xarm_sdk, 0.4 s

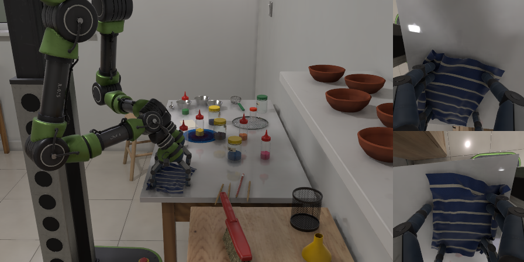R 318 -65 16, -1 0 -100, -100 -4 1, 103, tips 0 -60 146, 12 59 147, -12 60 146. L 311 53 17, -1 -1 -100, 100 9 -1, 89, tips 0 54 146, 12 -51 147, -12 -53 147. Base. Camera 507 -1347 728, -7 93 -37, 100 7 -1
right.set_servo_cartesian([317.7, -64.8, 15.8, 179.2, 0.0, -87.5])
right.set_gripper_position(695)
right.move_thumb(0.0, -60.3, 145.6)
right.move_index(11.5, 59.4, 146.6)
right.move_middle(-11.5, 60.4, 146.3)
left.set_servo_cartesian([311.3, 53.0, 16.5, -179.5, 0.5, 94.9])
left.set_gripper_position(598)
left.move_thumb(0.0, 53.6, 145.7)
left.move_index(11.5, -51.3, 146.8)
left.move_middle(-11.5, -53.1, 146.6)
base.move(0.0, 0.0, 0.0)

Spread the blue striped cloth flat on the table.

right.set_servo_cartesian([311.9, -65.2, 15.1, 179.4, 0.0, -87.6])
right.set_gripper_position(843)
right.move_thumb(0.0, -74.2, 144.5)
right.move_index(11.5, 73.6, 145.5)
right.move_middle(-11.5, 67.6, 146.3)
left.set_servo_cartesian([305.9, 52.7, 15.1, -179.2, 0.4, 94.9])
left.set_gripper_position(825)
left.move_thumb(0.0, 73.0, 143.6)
left.move_index(11.5, -68.5, 145.9)
left.move_middle(-11.5, -65.1, 146.5)
base.move(0.0, -0.1, 0.0)
